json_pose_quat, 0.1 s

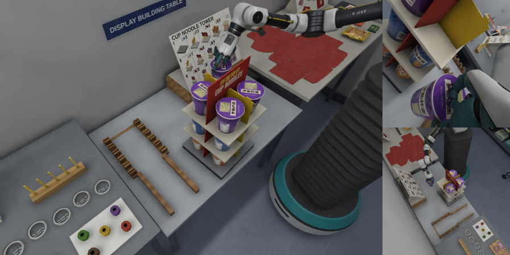R 512 -534 303, 8 -16 -98, 86 52 -1, 45, tips 18 16 125, 19 35 73, 3 117 123, -10 40 66, -21 39 59. Base. Camera 1027 169 975, -27 -54 -80, -89 45 0
{"arm": {"position": [0.512, -0.534, 0.303], "rotation": [0.074, 0.489, 0.868, -0.048], "gripper": 0.045, "thumb": [0.018, 0.016, 0.125], "index": [0.019, 0.035, 0.073], "middle": [0.003, 0.117, 0.123], "ring": [-0.010, 0.040, 0.066], "little": [-0.021, 0.039, 0.059]}, "base": [0.000, 0.000, 0.000]}

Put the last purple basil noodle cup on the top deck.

{"arm": {"position": [0.509, -0.523, 0.335], "rotation": [0.073, 0.416, 0.906, -0.037], "gripper": 0.030, "thumb": [0.018, 0.031, 0.123], "index": [0.019, 0.035, 0.072], "middle": [0.004, 0.105, 0.126], "ring": [-0.010, 0.040, 0.065]}}
